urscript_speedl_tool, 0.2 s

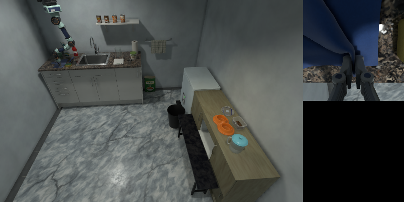R -1534 1258 2463, 0 100 0, 99 0 11, 5. Base. Camera 1395, -1 64 77, 100 1 0

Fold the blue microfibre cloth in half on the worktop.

speedl(in_tool([0.000, 0.001, -0.009, 0.00, 0.00, 0.00]), a=5)
rq_move(136)
set_base([0.000, 0.000, 0.00])
